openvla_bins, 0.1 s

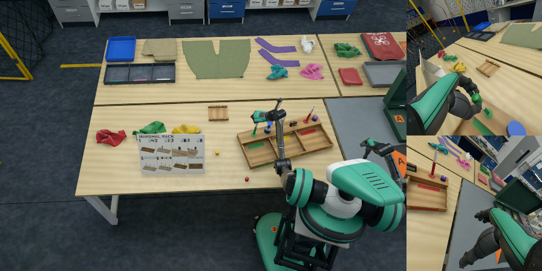R 963 92 1683, 0 53 84, 30 -81 51, 96, tips 15 -12 123, 21 106 124, 4 106 125, -13 107 122, -28 104 102. L 356 -108 1815, 8 28 96, 94 29 -16, 20, tips 15 -29 124, 24 -64 126, 6 -63 126, -10 -41 63, -21 -40 57. Base. Camera 1725, 0 -53 -84

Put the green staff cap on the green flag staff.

128 128 128 128 128 128 255 128 128 128 128 128 128 128 128 128 128 128 128 128 128 128 128 129 129 128 128 128 13 128 126 128 128 129 128 128 128 128 128 128 128 128 128 128 128 128 128
